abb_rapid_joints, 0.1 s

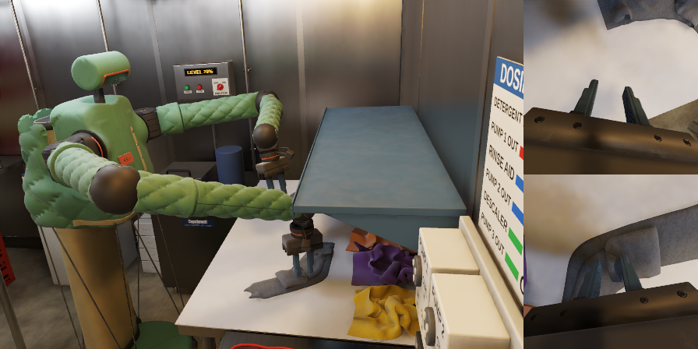R joints 100 41 -116 90 -83 70 -76, 862 -260 931, 0 0 -100, -84 -54 0, 30. L joints 95 34 -94 113 82 -78 48, 727 2 1063, 20 -13 -97, -53 -85 0, 40. Torso joints 707. Base. Camera 1105 -1336 1646, -29 89 -34, 96 28 -8
T_ROB_R: MoveAbsJ [99.7,41.1,-116.4,90.3,-83.0,69.8,-76.5], vmax, fine, tool0;
T_ROB_R: g_MoveTo 30.0;
T_ROB_L: MoveAbsJ [94.7,33.8,-93.7,112.9,82.4,-77.8,48.2], vmax, fine, tool0;
T_ROB_L: g_MoveTo 40.4;
Set_torso [707.4];
Set_base [0.0,0.0,0.0];

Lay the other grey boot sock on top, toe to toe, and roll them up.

T_ROB_R: MoveAbsJ [100.7,41.0,-117.0,90.5,-82.2,69.9,-76.6], vmax, fine, tool0;
T_ROB_R: g_MoveTo 33.0;
T_ROB_L: MoveAbsJ [94.7,33.8,-93.7,113.0,82.4,-77.8,48.3], vmax, fine, tool0;
Set_base [-0.2,0.0,0.0];
